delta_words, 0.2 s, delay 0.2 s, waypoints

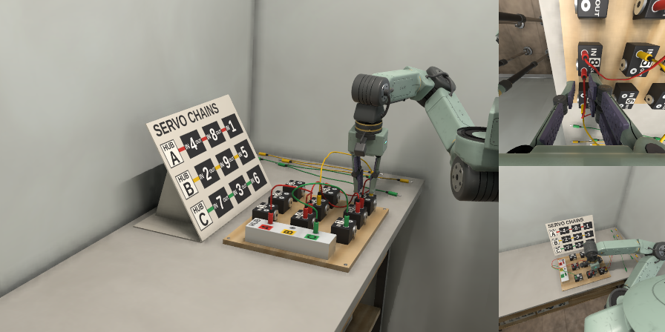R 304 492 1425, 7 99 14, -91 0 41, 22. Base. Camera 604, 1 30 95, 100 -3 0

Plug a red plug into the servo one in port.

R right 1 up 43 away 2 tipaway 0 B500500500
